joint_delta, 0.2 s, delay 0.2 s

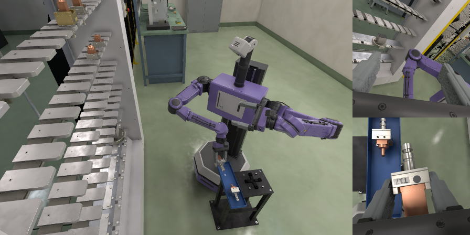R joints 83 13 72 119 17 81 41, 368 99 675, 44 34 -84, 78 -60 17, 55. L joints 136 71 72 105 14 -67 163, 445 150 1157, 7 -99 -14, -91 -12 39, 94. Torso joints 565. Camera 1131 328 1706, -59 -46 -66, -61 79 0

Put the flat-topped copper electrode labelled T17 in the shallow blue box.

R350416465411369490640490 L498503499505498504496500 T503
